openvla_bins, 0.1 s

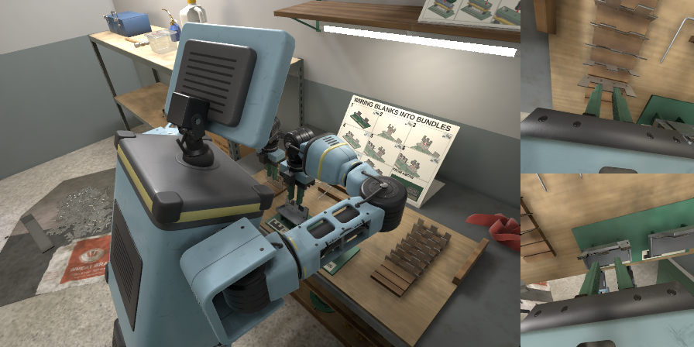R 115 82 1004, 0 84 54, 65 41 -64, 26. L 47 4 1190, 9 80 59, 64 41 -65, 19. Base. Camera 800, -10 -80 -60

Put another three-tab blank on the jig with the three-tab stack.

140 130 117 130 129 127 153 128 118 118 127 128 129 0 128 128 128
